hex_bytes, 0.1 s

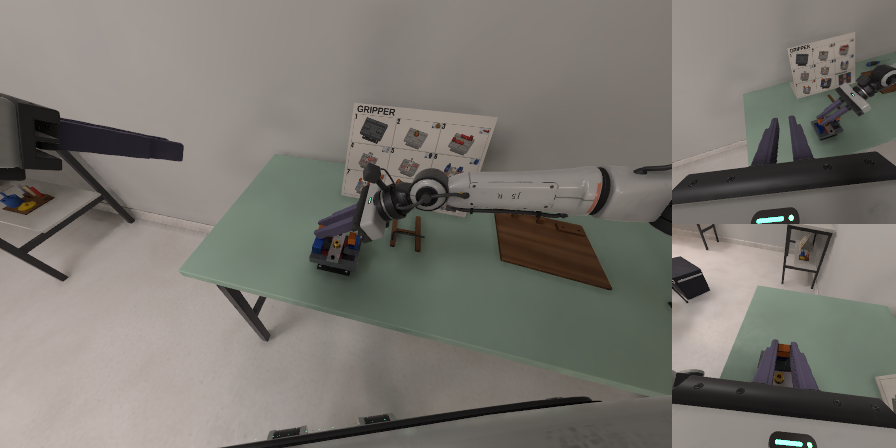R -32 410 359, -76 63 20, 25 0 97, 22. L -233 156 281, 35 58 73, 90 0 -43, 19. Base. Head -7 48. Camera 532, 0 74 67, 100 0 0

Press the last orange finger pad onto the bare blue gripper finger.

7FF7FF7FB800800800B5D800800800800800800DA4800800800800800
